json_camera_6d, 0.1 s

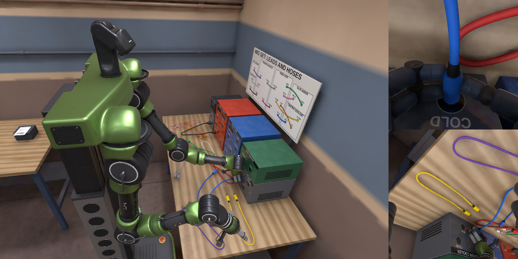R 145 427 875, 13 58 80, -89 -29 35, 126, tips 0 -75 145, 12 74 147, -12 74 147. L 268 330 1354, 15 79 59, -20 -56 80, 11, tips 0 14 127, 12 -14 130, -12 -14 129. Base. Camera 1061, 4 -83 -56
{"right": {"position": [0.145, 0.427, 0.875], "rotation": [-0.434, 0.763, -0.479, -0.891, -0.287, 0.351], "gripper": 0.126, "thumb": [0.000, -0.075, 0.145], "index": [0.012, 0.074, 0.147], "middle": [-0.012, 0.074, 0.147]}, "left": {"position": [0.268, 0.330, 1.354], "rotation": [-0.968, 0.240, -0.073, -0.200, -0.564, 0.801], "gripper": 0.011, "thumb": [0.000, 0.014, 0.127], "index": [0.012, -0.014, 0.130], "middle": [-0.012, -0.014, 0.129]}, "base": [0.000, 0.000, 0.000]}

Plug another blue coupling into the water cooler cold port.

{"right": {"position": [0.145, 0.427, 0.875], "rotation": [-0.435, 0.763, -0.479, -0.891, -0.288, 0.351], "gripper": 0.126, "thumb": [0.000, -0.075, 0.146], "index": [0.012, 0.074, 0.147], "middle": [-0.012, 0.074, 0.147]}, "left": {"position": [0.268, 0.330, 1.354], "rotation": [-0.968, 0.241, -0.072, -0.200, -0.563, 0.802], "gripper": 0.000, "thumb": [0.000, 0.001, 0.120], "index": [0.012, -0.001, 0.123], "middle": [-0.012, -0.001, 0.123]}, "base": [0.000, 0.000, 0.000]}
